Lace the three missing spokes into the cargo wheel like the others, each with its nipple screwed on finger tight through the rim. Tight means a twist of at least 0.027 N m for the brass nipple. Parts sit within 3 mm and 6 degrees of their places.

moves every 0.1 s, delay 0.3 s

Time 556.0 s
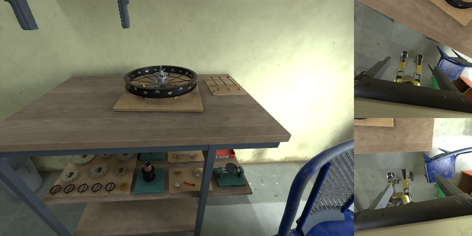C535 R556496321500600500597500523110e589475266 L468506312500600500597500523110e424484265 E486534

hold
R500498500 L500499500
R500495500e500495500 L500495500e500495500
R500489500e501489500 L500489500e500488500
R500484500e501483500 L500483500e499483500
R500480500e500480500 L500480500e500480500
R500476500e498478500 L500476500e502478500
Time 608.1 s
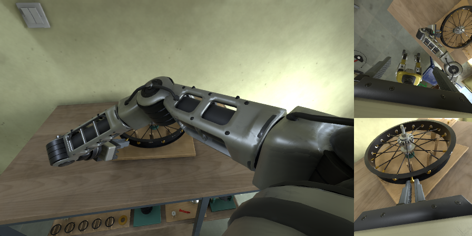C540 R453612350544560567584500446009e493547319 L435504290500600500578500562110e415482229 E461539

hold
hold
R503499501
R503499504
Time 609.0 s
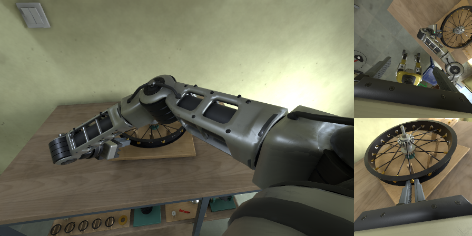C540 R454612351543560567584500446009e495547320 L435504290500600500578500562110e415482229 E461539

R501499500501501500515
R501499500501501500511
R501500500500500500500
hold
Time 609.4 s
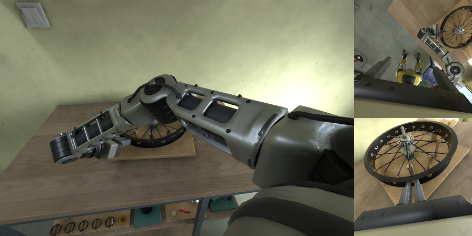C540 R455612352543560567584500446010e495547320 L435504290500600500578500562110e415482229 E461539

R499501500
R496502496
R493504491
R493503491
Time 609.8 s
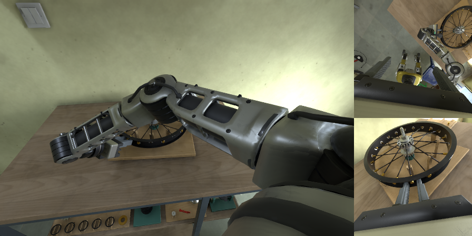C540 R455612352544560567584500446020e495547321 L435504290500600500578500562110e415482229 E461539

R496503494
R498502497
hold
hold
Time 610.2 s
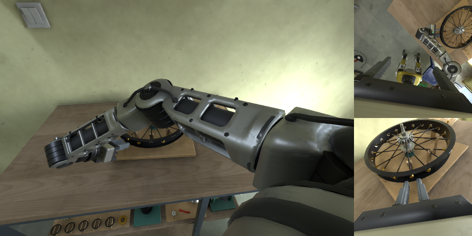C540 R453613349544560567584500446020e493548318 L435504290500600500578500562110e415482229 E461539

R500500500500500500486
hold
hold
hold
hold
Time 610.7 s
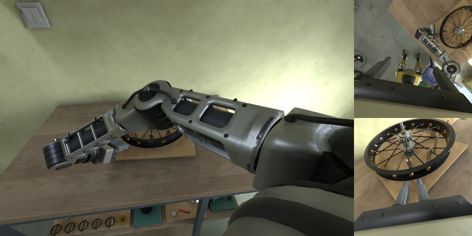C540 R452613349544560567584500446015e492548318 L435504290500600500578500562110e415482229 E461539

R502499502
R504499505
R504498506
R503498505e502495503
R503498504e501495503
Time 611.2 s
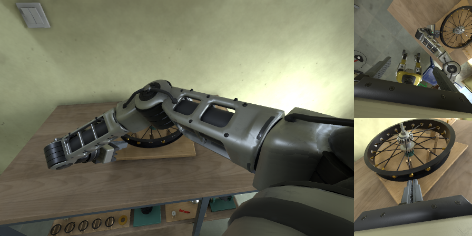C540 R453613349544560567584500446003e493548318 L435504290500600500578500562110e415482229 E461539

R502499504
R502499504
hold
hold
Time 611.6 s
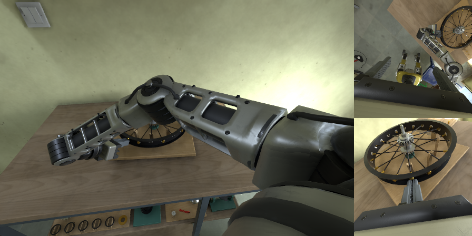C540 R454612351543560567584500446003e494546320 L435504290500600500578500562110e415482229 E461539

R500498500
R498495496500500500510
R496488490500499499500
R496482486498498496516
R506476491493493491500
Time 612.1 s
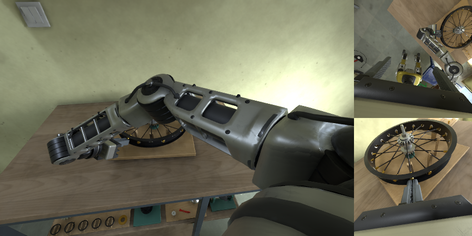C540 R454612351543560567584500446003e494546320 L435503290500600500578500562110e416482229 E461539

R520472500488487485503
R536473512482480478500e532468526 Le500500501
R548476519478476472503e541466527
R554479523476474469500e547470525
